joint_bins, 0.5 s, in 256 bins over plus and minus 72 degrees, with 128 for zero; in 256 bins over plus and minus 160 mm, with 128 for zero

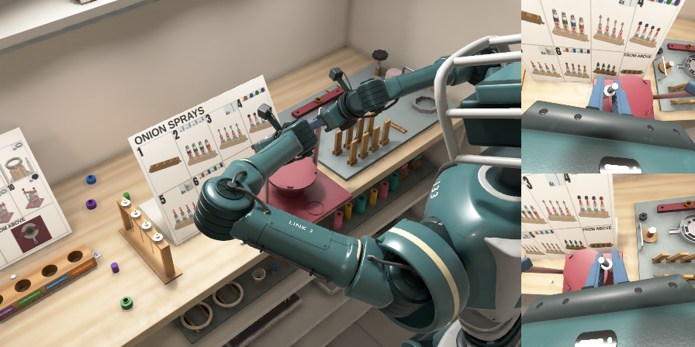R joints 98 34 -94 110 -127 71 73, 562 -78 224, 71 12 -70, 18 -98 1, 15. L joints 112 35 -110 111 -123 61 79, 560 95 222, 71 -12 -70, -18 -98 -1, 15. Torso joints 415. Base. Camera -222 725 1057, 58 -46 -67, -64 -77 -3

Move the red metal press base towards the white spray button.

129 128 128 128 130 128 127 0 129 128 128 127 130 128 127 0 117 128 128 128
